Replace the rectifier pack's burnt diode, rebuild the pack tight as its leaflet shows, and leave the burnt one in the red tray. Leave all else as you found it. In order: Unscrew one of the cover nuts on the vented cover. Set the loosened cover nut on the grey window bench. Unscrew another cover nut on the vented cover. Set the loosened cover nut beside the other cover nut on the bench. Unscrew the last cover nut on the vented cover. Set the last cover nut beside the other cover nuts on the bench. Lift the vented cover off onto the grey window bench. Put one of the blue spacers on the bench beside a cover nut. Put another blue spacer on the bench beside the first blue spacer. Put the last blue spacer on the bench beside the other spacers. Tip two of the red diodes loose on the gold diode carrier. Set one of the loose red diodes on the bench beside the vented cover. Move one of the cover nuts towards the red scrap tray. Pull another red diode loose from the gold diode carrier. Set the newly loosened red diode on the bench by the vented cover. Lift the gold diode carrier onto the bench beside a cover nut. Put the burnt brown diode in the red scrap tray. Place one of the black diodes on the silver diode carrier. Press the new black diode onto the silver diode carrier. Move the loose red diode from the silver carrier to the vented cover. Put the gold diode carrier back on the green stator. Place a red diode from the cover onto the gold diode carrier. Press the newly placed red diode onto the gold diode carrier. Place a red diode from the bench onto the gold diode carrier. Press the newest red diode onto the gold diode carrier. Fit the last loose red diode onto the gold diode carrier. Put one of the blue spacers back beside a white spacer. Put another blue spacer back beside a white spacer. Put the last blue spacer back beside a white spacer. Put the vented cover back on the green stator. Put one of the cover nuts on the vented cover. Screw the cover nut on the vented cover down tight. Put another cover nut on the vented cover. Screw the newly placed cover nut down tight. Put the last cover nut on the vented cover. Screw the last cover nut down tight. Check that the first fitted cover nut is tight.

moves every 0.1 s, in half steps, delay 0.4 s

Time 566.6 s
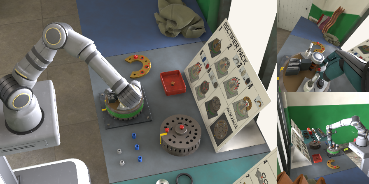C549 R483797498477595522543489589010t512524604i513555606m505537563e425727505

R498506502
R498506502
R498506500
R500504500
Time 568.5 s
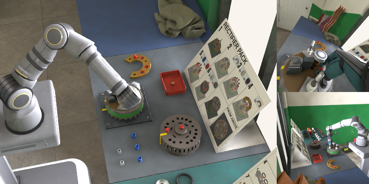C549 R482800499477595522543489589006t513526604i513552605m505537561e426728505

Ri501495499
Rt499506499i501494499m500500497
hold
Rt500507498i501493498m500500498
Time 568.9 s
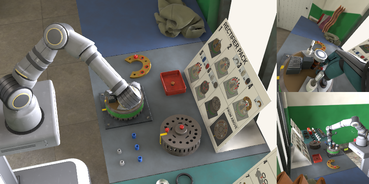C549 R483800499477595522543489589004t514527604i513551604m505537558e426728505

Rm500501498
hold
hold
hold
R500500500
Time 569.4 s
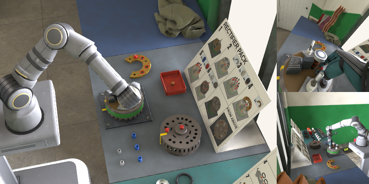C549 R483800499477595522543490589004t513527604i513550605m505537554e426728505

R500498498
R500496498
R502494498
R502494498
R502494498
R500494498
R500494498
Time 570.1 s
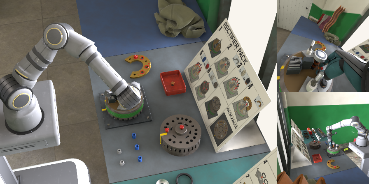C549 R482800499477595522543490589004t513527604i513550605m505538553e426728505

R500494498
hold
hold
hold
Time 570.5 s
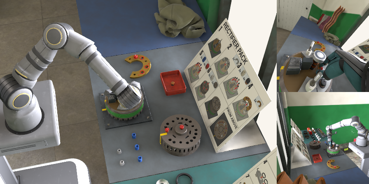C549 R483799499477595522543489589004t513527604i513550605m505538553e426728505

R502494498
R504486496
R507476491
R509470489
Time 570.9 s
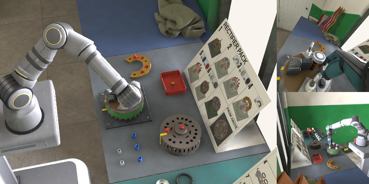C549 R483798499477595522543489589004t513527604i513550605m505538553e425727505

R511466489
R511466489
R511466489500500498500
R509466491500500496500
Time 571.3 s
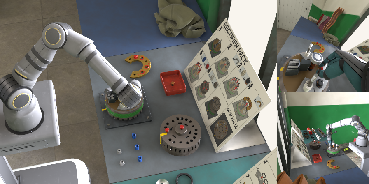C549 R483795498477595522543489589004t513527604i513550605m505538553e425727505

R511466491497500492500
R513468489495500490500
R518478484495502490500
R522488480495504490500
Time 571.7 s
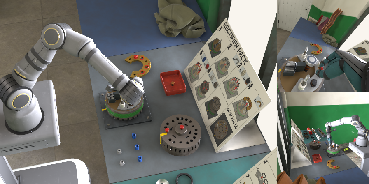C549 R485789496478595522543489589004t513527604i513550605m505538553e425726503

R526496477495506490500
R528500477493510491500
R530502479491512493500
R530502479491514493500
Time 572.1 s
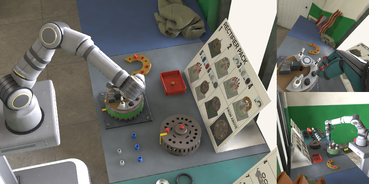C549 R488784493483597520543489589004t513527604i513550605m505538553e424724502

R530502479491514493500
R530502479493516493500
R530504479491516495500
R530504479491516495500
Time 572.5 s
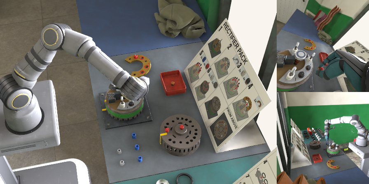C549 R494784489489598516548491587004t513527604i513550605m505538553e425725501

R530504481492516497500
R530504481494516497500
R530508483494516497500
R530510483494516497500
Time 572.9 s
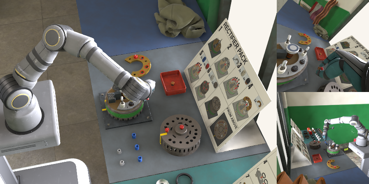C549 R499785485494599512556494582004t513527604i513550605m505538553e426726501

R533510485494514497500
R531514485496514498500
R529518485496514498500
R527520485496514498500
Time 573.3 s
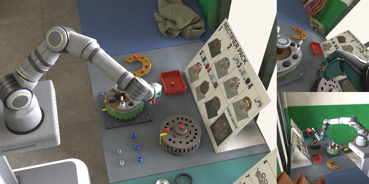C549 R505786482497600508564496576004t513527604i513550605m505538553e428728501

R527522487496512498500
R525524489496510498500
R525528489498510498500
R523528492498510498500
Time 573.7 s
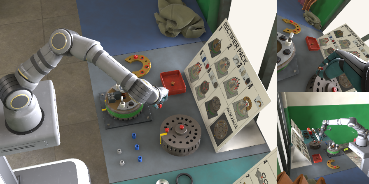C549 R511790478499600504572498570004t513527604i513550605m505538553e431732501

R523528492498510500500
R521528492498510500500
R517524492498508500500
R514518495500506500500e509520505
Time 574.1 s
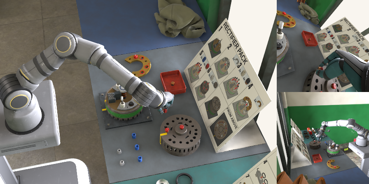C549 R516794477500600503576499565004t513527604i513550605m505538553e433735501

R508510497500504500500
hold
hold
hold
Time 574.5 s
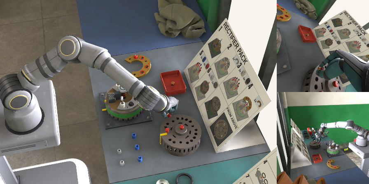C549 R519799475499600502579500561004t513527604i513550605m505538553e436738500

R500500498
R500502496
R501504494e504514504
R503504492
R503506494e509522505
R501506494
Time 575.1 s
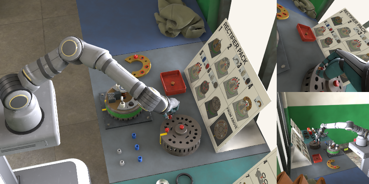C549 R520800475499600502580500560004t513527604i513550605m505538553e437740501

R500508496
R500506498
R500504498
R500504498
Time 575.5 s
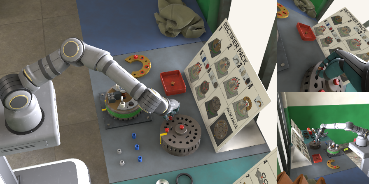C549 R520801474499600502580499560004t513527604i513550605m505538553e438743501

hold
hold
hold
Rt500504499i501497499
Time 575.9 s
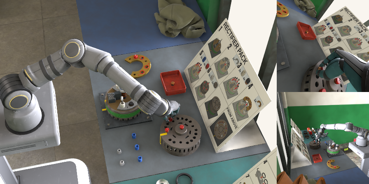C549 R520802474499600502580500560004t513527604i513550605m505538553e439744501

Rt500499500i500499500
Ri500501500
Rt500498500i500502500
Rt500498500i500502500
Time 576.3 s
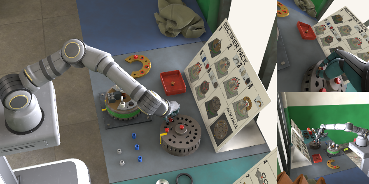C549 R520802473499600502580499560004t513528604i513550605m505538553e439744501

Rt500497500i500503500
Rt500498500
Ri499503500
R502498498500498500500e507518505
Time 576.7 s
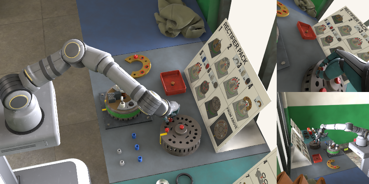C549 R520802473499600502580500560006t513526604i513552605m505538553e439744501

R502498498500490500500i499502500e513540509
R502500498500484500500i500501500m500499503e523578512
R500500500500484500500t500499500m500500504e521588510
R500502502m500499506
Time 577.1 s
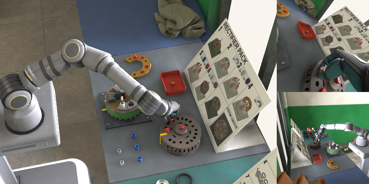C549 R520802473499600502580500560010t513524604i513554605m505538553e439744501

Ri500501500m500500504
Rm500501503
Rm500500502
Rm500500502
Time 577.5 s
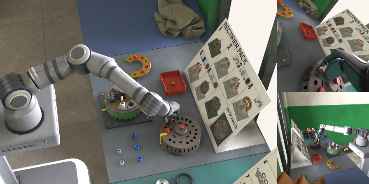C549 R521802473499600501576500566011t513523604i513556605m505537555e442755503

hold
Rm500500501
Rm500500501
R502500498500502500500
R502500496500504500500
R502500496
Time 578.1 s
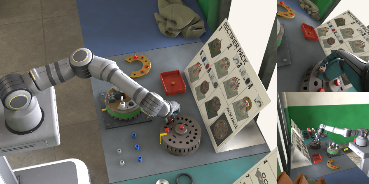C549 R521802473499600501574500567012t513523604i513557605m506537561e443758503

hold
hold
Ri500499501
hold
hold
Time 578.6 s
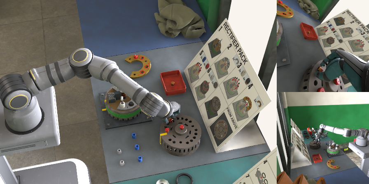C549 R521802473499600502576500566012t513523604i513557605m506537561e443758503

R502500496500504498500
R503502492502508496500e496488502
R503500490504510496500m500499501
R501500490504510498500i499500499e496482500
R501500494502506498500i499501499
hold
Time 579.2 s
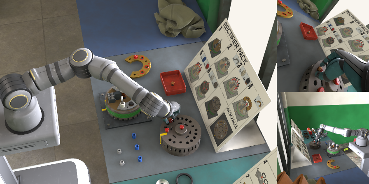C549 R521802473500600502576499565011t513523604i513556606m506537562e442758503

Rt500499500i500501500
Rt500501501i500498501
Rt500504500i501496500
Ri501495500
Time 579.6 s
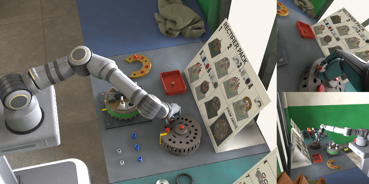C549 R521802471502600503580496560011t513523604i512556605m506536563e442755503

Rt500505500i501494500
Rt500504500i500496500
Rt500502500i500499500
Rt500503499i500496498m500500499
Rt500507498i501492497m500500497
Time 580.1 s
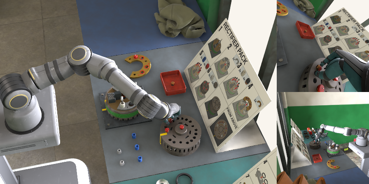C549 R521802471502600503580496561007t513525604i513553605m506536562e442755503

hold
Rt500509497i501493498m500500497
Rm500500497
hold
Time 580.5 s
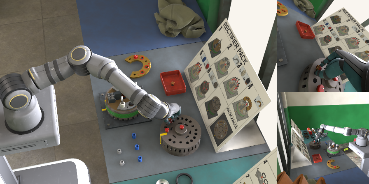C549 R521802471502600503580496561005t513526605i513551605m506536562e442755503

Rt501507498m500500497
R500500498
hold
R500498498500504500500m500500498
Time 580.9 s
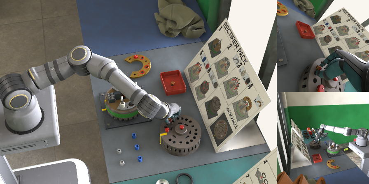C549 R521802471502600503580496561004t513527604i513550605m506536559e442755503

R500498500500510500500e493486507
R500494500498518502500e487476511
R498494502498524502500m500501498e484470518
R498494502498532502500e480470524
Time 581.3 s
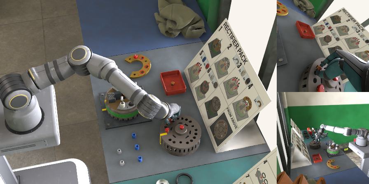C549 R521802471502600503580496560004t513527604i513550605m506536556e442755503

R498496502498538502500
R498498502498542502500
R498498504500542502500e477490534
R498500504500542502500e477484530
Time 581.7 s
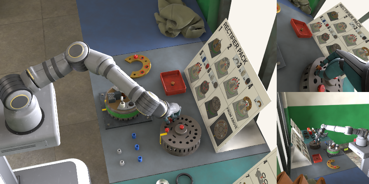C549 R521801471502600502588497548004t513527604i513550605m506537553e439750506

R498500504500542502500
R498500502498542502500
R498500500498542500500
R500502500500538500500e484502522
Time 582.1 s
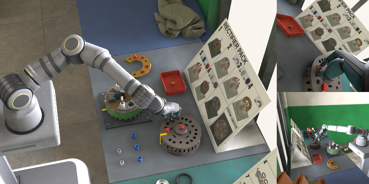C549 R521801471501600502597499526004t513527604i513550605m506538553e436749511

R500504498500532500500e485494514
R500504500500522500500
R500504500500514500500t500506499i501494499
R500504500500508500500t500502500i500498500
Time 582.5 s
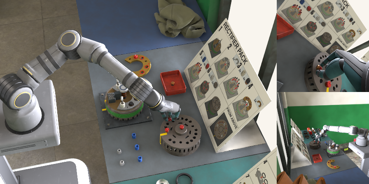C549 R521801472501600501600499499004t513527604i513550605m506538553e432748516

Rt500499500i500501500
Rt500499500
Rt500498500i500502500
Rt500498500i500501500
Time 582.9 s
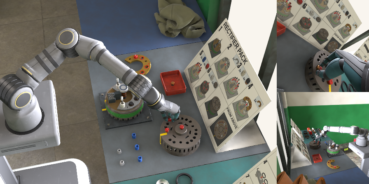C549 R521802472501600502599499485005t513527604i513551606m506538553e430748519

hold
Rt500498500
Rt500498500i500500499
R500500498506500499500t500498500
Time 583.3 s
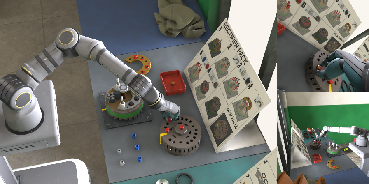C549 R521802472501600501599499484007t513526604i513553606m506538553e430748519

R500500496516500498500t500498500
R499500494526500495500
R497500494534500495500t501498500
R497500494540500494500
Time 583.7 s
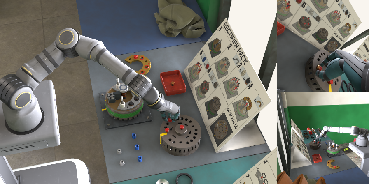C549 R521802472501600502599500485007t513525604i513552605m506538553e430748519

R497502492542500494500
R499502492542500494500
R499502494540500494500
R498502496534500495500t499500501
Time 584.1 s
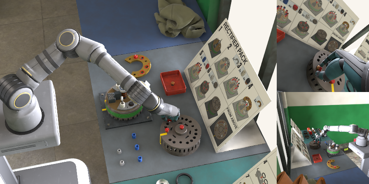C549 R520802471503598518599500484009t513524604i513553605m506538553e432745515

R498500496526500495500
hold
hold
Rt499500500
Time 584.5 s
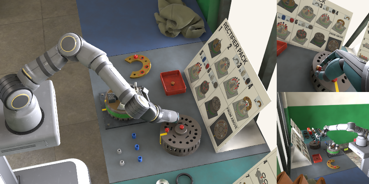C549 R520802471507590543599500484009t514523604i513553605m506538553e435742507

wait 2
R502502500
Rt499503500i500500501m499499510
Rt499505500i500498501
hold
